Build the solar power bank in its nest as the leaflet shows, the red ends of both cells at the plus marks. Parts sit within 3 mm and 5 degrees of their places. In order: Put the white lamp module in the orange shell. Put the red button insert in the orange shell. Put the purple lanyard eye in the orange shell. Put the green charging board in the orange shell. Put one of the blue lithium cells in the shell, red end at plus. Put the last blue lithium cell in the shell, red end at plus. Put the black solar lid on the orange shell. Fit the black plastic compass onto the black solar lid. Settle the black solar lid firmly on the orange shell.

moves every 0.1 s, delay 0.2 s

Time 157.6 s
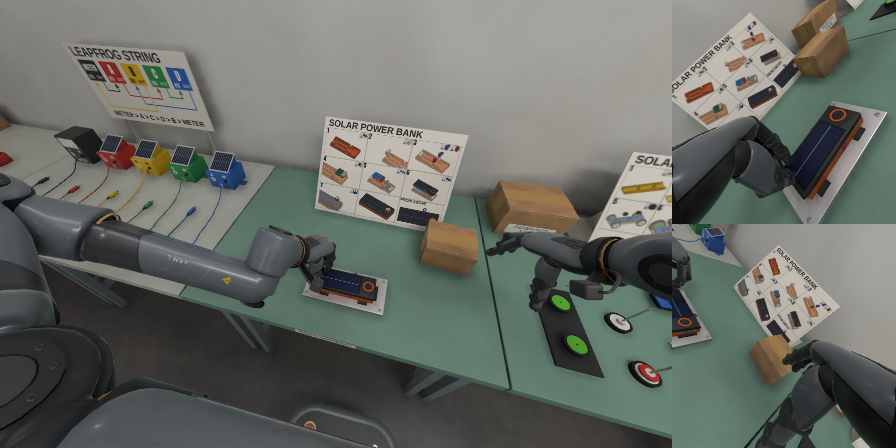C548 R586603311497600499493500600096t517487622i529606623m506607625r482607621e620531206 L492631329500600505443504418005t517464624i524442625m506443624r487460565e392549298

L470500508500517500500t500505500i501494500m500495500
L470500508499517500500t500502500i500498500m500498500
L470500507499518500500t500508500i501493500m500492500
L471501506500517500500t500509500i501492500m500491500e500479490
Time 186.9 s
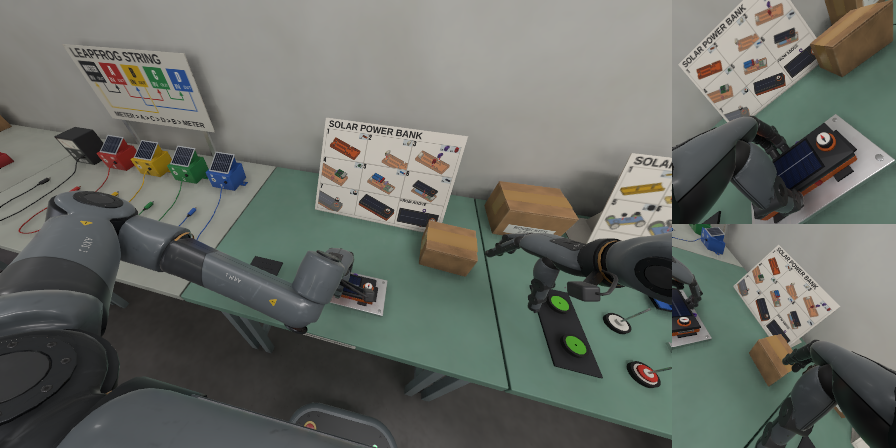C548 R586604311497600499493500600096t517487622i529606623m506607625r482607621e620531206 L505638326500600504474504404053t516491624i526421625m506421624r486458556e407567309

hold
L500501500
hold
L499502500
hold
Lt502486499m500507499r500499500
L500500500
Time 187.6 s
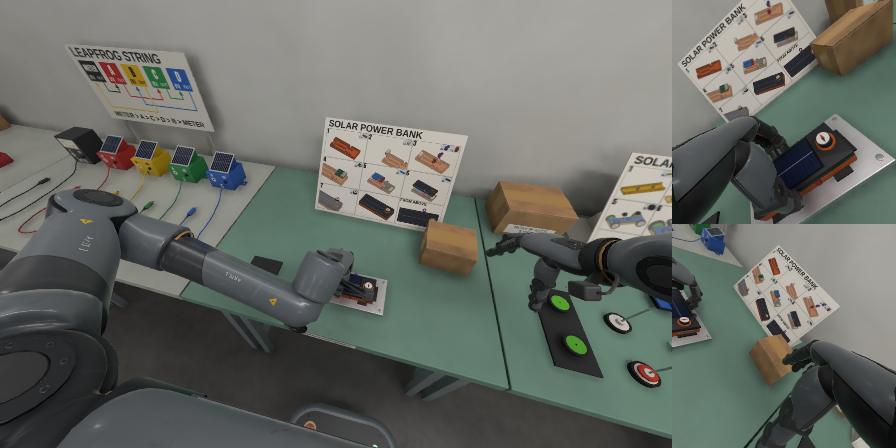C548 R586604311497600499493500600096t517487622i529606623m506607625r482607621e620531206 L505638327500600504474504404053t516491623i526421625m506421624r486458556e407567309

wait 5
Lt501492500i500504500m500504500
Lt500499500i500501500m500501500
Lt500501500i500499500m500499500
Lt500502500i500498500m500498500
Lt500502500i500498500m500498500
Lt500502500i500497500m500497500
Lt500507500i501491500m500491500r500501503
Lt500505500i501491500m500490500r500501505
Lt500502500r500501505
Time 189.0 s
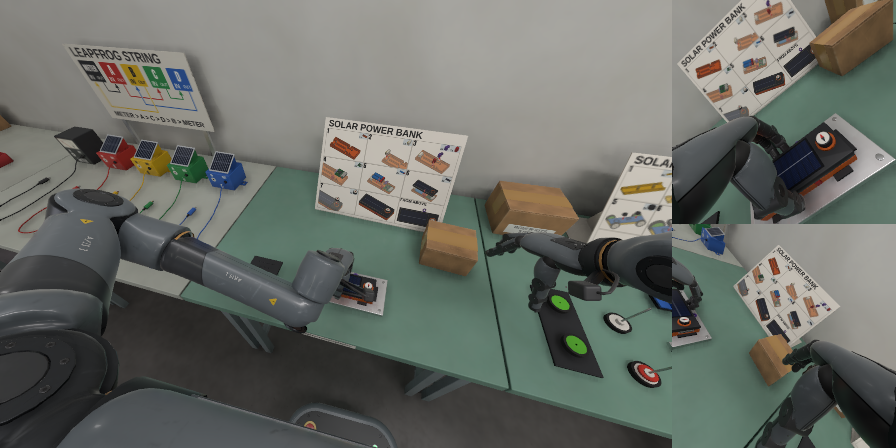C548 R586604311497600499493500600096t517487622i529606623m506607625r482607621e620531206 L505638327500600504474503404059t516494623i527419625m506418625r486457556e407567309

Lr500501505
L500499500t500501500i500497500m500497500r500501505
L500498500r500501504
L500495500t500504500i500495500m500496500r500501503
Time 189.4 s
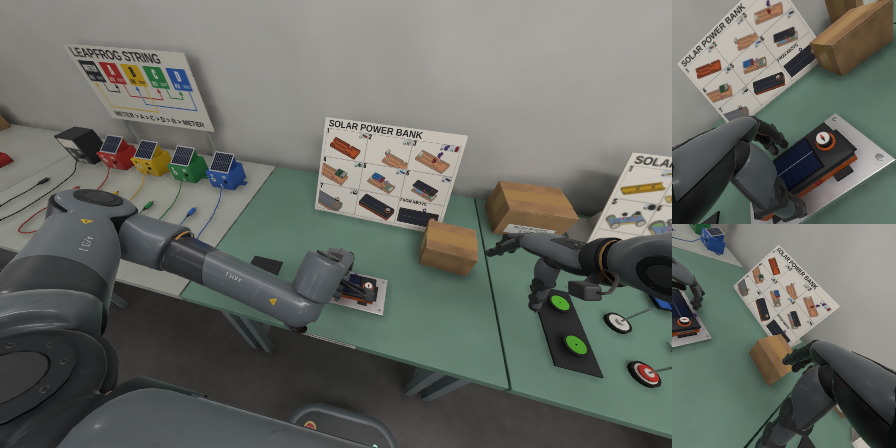C548 R586604311497600499493500600096t517487622i529606623m506607625r482607621e620531206 L505638327500600504474503404072t516498624i528410625m506409625r487458561e407567309

L500492499
L499489500t501504500i500495500m500496500
L498487501t501504500i500496500m500496500
L497484503500501500500t500505500i500496500m500495500
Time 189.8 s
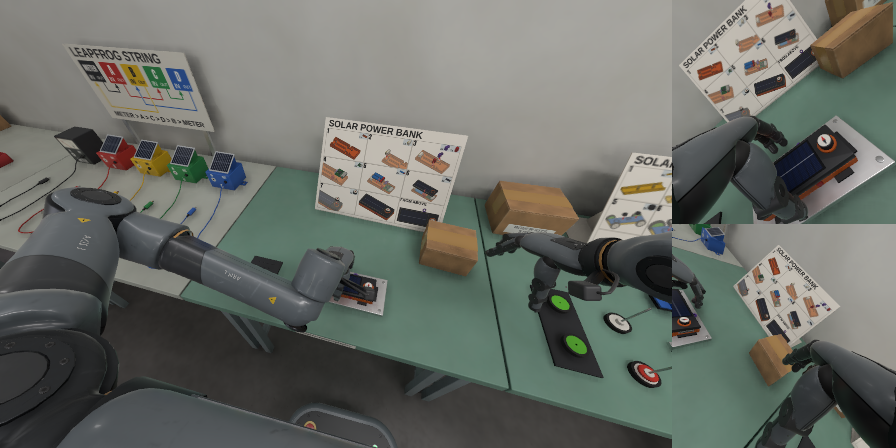C548 R586604311497600499493500600096t517487622i529606623m506607625r482607621e620531206 L505636326500600504474504404080t516502623i528405625m506405625r487460566e407566309

L495482506500503500500i500497500
L491481509500506500500t500504500i500496500m500496500
L488481510500508500500
L484482510500510500500t500503499i500497499m500496499
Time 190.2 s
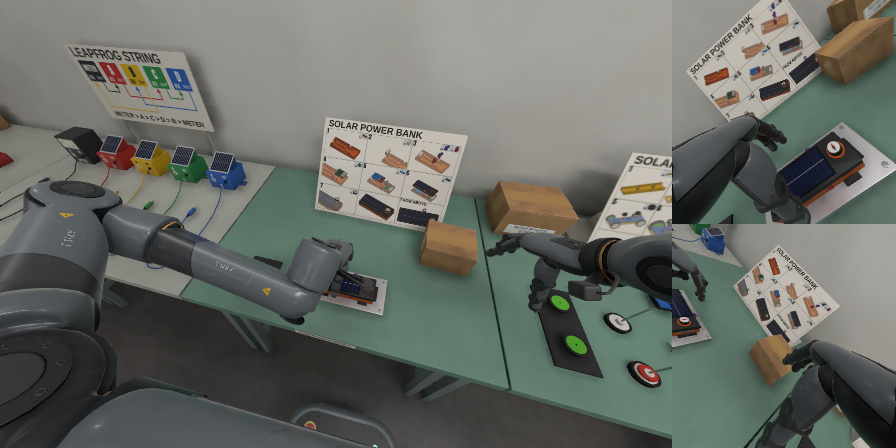C548 R586604311497600499493500600096t517487622i529606623m506607625r482607621e620531206 L504629328500600504472504404091t517507623i528400625m506400625r487460567e404561308

L480482510500512500500
L479484510500513500500t500503500i500496499m500496500e480462479
L481488509500512500500t500503499e490451484
L482489509500510500500i500497499e494454485
